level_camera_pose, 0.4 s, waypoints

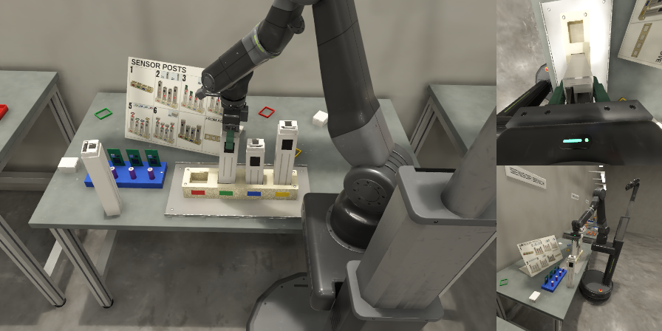R -42 711 796, -7 99 -8, 1 8 100, 45. Base. Camera 926, 1 72 70, 100 -2 0
R490678449493599492501508600045 B500500500

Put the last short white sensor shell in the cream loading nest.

R487682446500600501501499600034
